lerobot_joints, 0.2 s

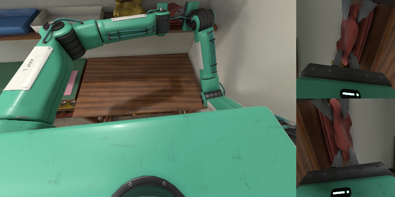R joints 39 21 -12 104 19 -63 -75, 776 -264 1177, 96 14 -26, 26 -2 96, 23. L joints 89 2 -92 78 15 -64 -2, 778 -159 1177, 94 -21 -26, -27 1 -96, 23. Torso joints 695. Base. Camera 119 -9 1465, 44 -5 -90, -11 -99 0
{"right_j1.pos": 39.2, "right_j2.pos": 20.6, "right_j3.pos": -11.8, "right_j4.pos": 104.5, "right_j5.pos": 18.9, "right_j6.pos": -62.9, "right_j7.pos": -75.5, "right_grip.pos": 21, "left_j1.pos": 89.3, "left_j2.pos": 1.7, "left_j3.pos": -92.1, "left_j4.pos": 78.0, "left_j5.pos": 15.2, "left_j6.pos": -64.0, "left_j7.pos": -2.0, "left_grip.pos": 21, "t1.pos": 695.2, "forward.pos": 0.0, "left.pos": 0.0, "turn_left.pos": 0.0}

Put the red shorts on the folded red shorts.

{"right_j1.pos": 40.4, "right_j2.pos": 20.8, "right_j3.pos": -12.0, "right_j4.pos": 104.4, "right_j5.pos": 19.6, "right_j6.pos": -65.2, "right_j7.pos": -75.3, "right_grip.pos": 31, "left_j1.pos": 89.9, "left_j2.pos": 1.5, "left_j3.pos": -91.5, "left_j4.pos": 77.6, "left_j5.pos": 17.8, "left_j6.pos": -64.1, "left_j7.pos": -3.6, "left_grip.pos": 31, "t1.pos": 695.1, "forward.pos": 0.0, "left.pos": 0.0, "turn_left.pos": 0.0}
